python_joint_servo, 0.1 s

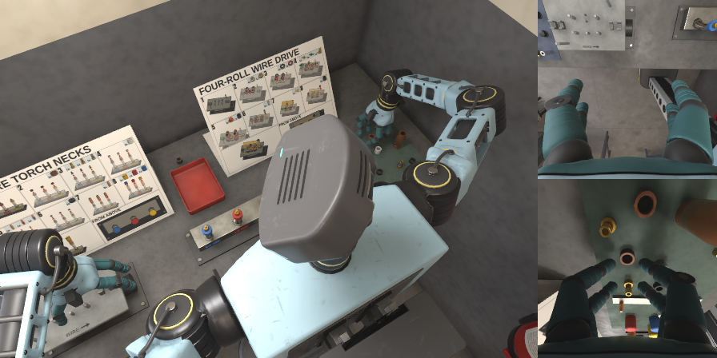R joints 75 72 -107 72 -70 60 -10, 434 -474 32, -1 21 -98, -100 -4 0, 29, tips 19 -23 131, 19 22 131, -19 23 131, -19 -23 131. L joints 63 125 -43 141 -62 93 -66, 244 373 333, 0 0 -100, 0 -100 0, 112, tips 19 66 131, 19 -66 131, -19 -66 131, -19 66 131. Torso joints 779. Base. Camera -88 165 1079, 45 -23 -86, -49 -87 -2
right.servo_j([1.302, 1.254, -1.871, 1.253, -1.227, 1.041, -0.181])
right.gripper.move(0.029)
right.move_thumb(0.019, -0.023, 0.131)
right.move_index(0.019, 0.022, 0.131)
right.move_middle(-0.019, 0.023, 0.131)
right.move_ring(-0.019, -0.023, 0.131)
left.servo_j([1.095, 2.174, -0.743, 2.465, -1.075, 1.618, -1.156])
left.gripper.move(0.112)
left.move_thumb(0.019, 0.066, 0.131)
left.move_index(0.019, -0.066, 0.131)
left.move_middle(-0.019, -0.066, 0.131)
left.move_ring(-0.019, 0.066, 0.131)
torso.move(0.779)
base.move(0.000, 0.000, 0.000)

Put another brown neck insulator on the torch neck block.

right.servo_j([1.285, 1.238, -1.872, 1.235, -1.218, 1.024, -0.189])
right.move_thumb(0.019, -0.022, 0.131)
